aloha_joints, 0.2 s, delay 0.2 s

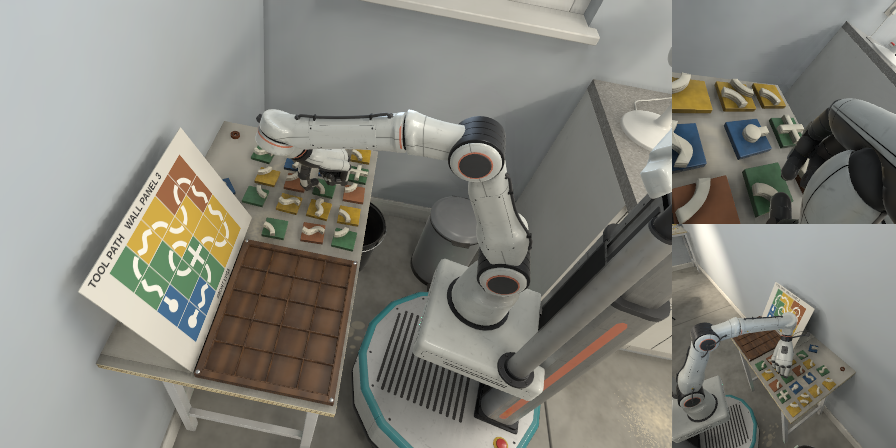R joints -5 23 85 -73 124 90, 565 -79 38, -4 -5 -100, -59 -81 6, 6, tips 25 47 155, 25 86 156, 9 62 106, -14 57 94, -30 56 85. Torso joints 281. Base. Camera 312 756 930, 14 -62 -77, -93 -35 11
[-0.094, 0.403, 1.483, -1.276, 2.167, 1.576, 0.04, 0.025, 0.047, 0.155, 0.025, 0.086, 0.156, 0.009, 0.062, 0.106, -0.014, 0.057, 0.094, -0.030, 0.056, 0.085, 0.281, 0.000, 0.000, 0.000]

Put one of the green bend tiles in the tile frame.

[-0.090, 0.405, 1.500, -1.260, 2.140, 1.597, 0.07, 0.025, 0.045, 0.155, 0.024, 0.089, 0.156, 0.009, 0.062, 0.106, -0.014, 0.056, 0.094, -0.030, 0.055, 0.084, 0.281, 0.000, 0.000, 0.000]
